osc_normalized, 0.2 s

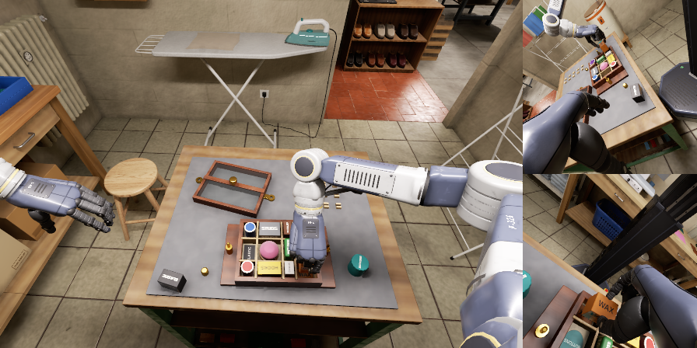R 357 -144 113, 0 0 -100, -99 11 -1, 16, tips 15 26 124, 16 69 125, 7 45 62, -10 42 56, -22 42 51. L 430 364 212, 0 0 -100, 3 100 0, 96, tips 15 12 123, 21 -106 124, 4 -106 125, -13 -107 122, -28 -104 102. Base. Camera 112 -6 698, 67 -6 -74, -9 -100 0

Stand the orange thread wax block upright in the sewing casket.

[-0.005, -0.003, -0.058, 0.000, 0.000, 0.000, 0.99, 0.000, 0.000, 0.000, 0.000, 0.000, 0.000, 0.000, 0.000, 0.000, 0.000, 0.000, 0.000, 0.000, 0.000, 0.000, 0.000, 0.000, 0.000, 0.000, 0.000, 0.000, -1.00, 0.000, 0.000, 0.000, 0.000, 0.000, 0.000, 0.000, 0.000, 0.000, 0.000, 0.000, 0.000, 0.000, 0.000, 0.000, 0.000, 0.000, 0.000]
